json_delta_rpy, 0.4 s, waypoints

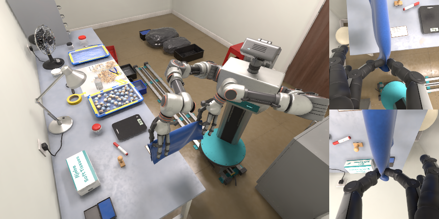R 785 -228 332, 39 -16 -91, 37 93 0, 2, tips 0 -12 144, 23 77 145, 0 8 145, -23 77 145. L 542 -104 331, 43 -32 -85, -59 -80 0, 3, tips 0 13 145, 23 -77 146, 0 -7 144, -23 -78 146. Base. Camera 1168 98 1084, -57 -39 -72, -56 83 0

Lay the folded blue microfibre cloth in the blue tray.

{"right": {"position": {"x": -0.2, "y": -1.5, "z": -0.2}, "rotation": {"roll": 0.1, "pitch": 0.0, "yaw": 0.0}, "grip": 0.00, "thumb": {"thumb_x": 0.0, "thumb_y": 10.0, "thumb_z": -4.1}, "index": {"index_x": 0.0, "index_y": -0.7, "index_z": 0.3}, "middle": {"middle_x": 0.0, "middle_y": -13.1, "middle_z": -6.0}, "ring": {"ring_x": 0.0, "ring_y": 0.5, "ring_z": 0.3}}, "left": {"position": {"x": -0.3, "y": -1.4, "z": -0.1}, "rotation": {"roll": 0.2, "pitch": -0.1, "yaw": 0.1}, "grip": 0.00, "thumb": {"thumb_x": 0.0, "thumb_y": -10.9, "thumb_z": -4.5}, "index": {"index_x": 0.0, "index_y": 0.2, "index_z": 0.3}, "middle": {"middle_x": 0.0, "middle_y": 10.9, "middle_z": -4.4}, "ring": {"ring_x": 0.0, "ring_y": 0.3, "ring_z": -0.1}}, "base": {"forward": -28.8, "left": -56.2, "turn_left": 0.0}}
